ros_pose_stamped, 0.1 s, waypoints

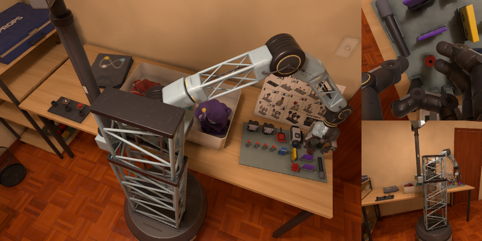R 361 -757 101, -12 -10 -99, 30 94 -13, 40, tips 0 -33 176, 30 30 178, 0 30 178, -30 -25 119. Base. Camera -507 -310 1181, 57 22 -79, 36 -93 0
pose: {position: {x: 0.3613, y: -0.7566, z: 0.1008}, orientation: {x: -0.155, y: -0.985, z: 0.059, w: 0.054}}
gripper: {position: 0.0400}
thumb: {thumb_x: 0.0000, thumb_y: -0.0332, thumb_z: 0.1759}
index: {index_x: 0.0303, index_y: 0.0303, index_z: 0.1779}
middle: {middle_x: 0.0000, middle_y: 0.0301, middle_z: 0.1778}
ring: {ring_x: -0.0303, ring_y: -0.0252, ring_z: 0.1192}
base: {forward: 0.0000, left: 0.0000, turn_left: 0.000}

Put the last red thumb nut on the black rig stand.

pose: {position: {x: 0.3746, y: -0.7535, z: 0.0985}, orientation: {x: -0.009, y: -0.999, z: 0.030, w: 0.025}}
gripper: {position: 0.0399}
thumb: {thumb_x: 0.0000, thumb_y: -0.0330, thumb_z: 0.1754}
index: {index_x: 0.0303, index_y: 0.0297, index_z: 0.1775}
middle: {middle_x: 0.0000, middle_y: 0.0309, middle_z: 0.1780}
ring: {ring_x: -0.0303, ring_y: -0.0253, ring_z: 0.1189}
base: {forward: -0.0001, left: 0.0000, turn_left: 0.001}
